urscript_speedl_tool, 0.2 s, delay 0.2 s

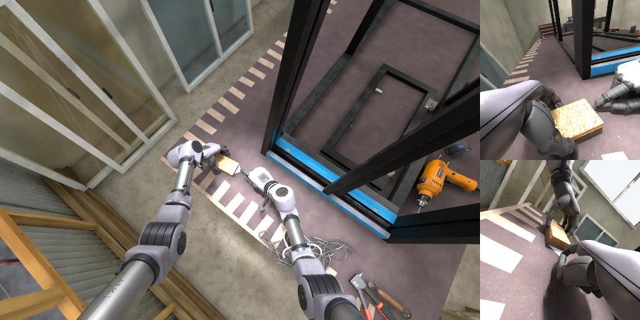R 53 917 259, -16 97 21, -59 -26 77, 0, tips 33 78 95, 26 110 121, 5 40 64, -11 38 58, -27 36 54. L -77 874 331, 37 91 -20, -49 0 -87, 57, tips 15 -10 124, 24 -82 125, 5 -82 125, -14 -83 122, -34 -76 110. Base. Camera 908, 0 93 36, 100 0 0

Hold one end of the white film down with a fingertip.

speedl(in_tool([0.003, -0.001, -0.005, 0.00, 0.00, 0.00]), a=5) # right
rq_move(255) # right
set_thumb([0.000, 0.000, 0.000]) # right
set_index([0.000, 0.000, 0.000]) # right
set_middle([0.000, 0.000, 0.000]) # right
set_ring([0.000, 0.000, 0.000]) # right
set_little([0.000, 0.000, 0.000]) # right
speedl(in_tool([-0.008, 0.000, 0.015, 0.00, 0.00, 0.00]), a=5) # left
rq_move(143) # left
set_thumb([0.000, 0.000, 0.000]) # left
set_index([0.000, 0.000, 0.000]) # left
set_middle([0.000, 0.000, 0.000]) # left
set_ring([0.000, 0.000, 0.000]) # left
set_little([0.000, 0.000, 0.000]) # left
set_base([0.000, 0.000, 0.00])
